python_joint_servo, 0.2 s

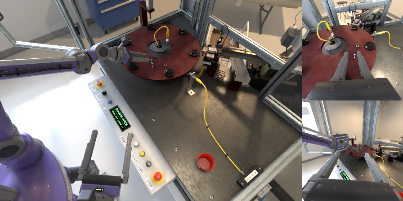R joints 39 -24 99 90 93 92, 338 -158 430, 59 80 -7, 79 -60 -14, 80. L joints 9 17 113 33 29 142, 665 221 233, 85 -12 -51, -15 -99 -1, 28. Torso joints 297. Camera 353 -355 849, 26 47 -84, 83 -55 -4
right.servo_j([0.687, -0.420, 1.728, 1.574, 1.620, 1.612])
right.gripper.move(0.080)
left.servo_j([0.152, 0.296, 1.969, 0.572, 0.501, 2.481])
left.gripper.move(0.028)
torso.move(0.297)

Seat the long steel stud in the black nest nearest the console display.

right.servo_j([0.688, -0.420, 1.729, 1.575, 1.621, 1.611])
left.servo_j([0.137, 0.355, 1.964, 0.535, 0.531, 2.513])
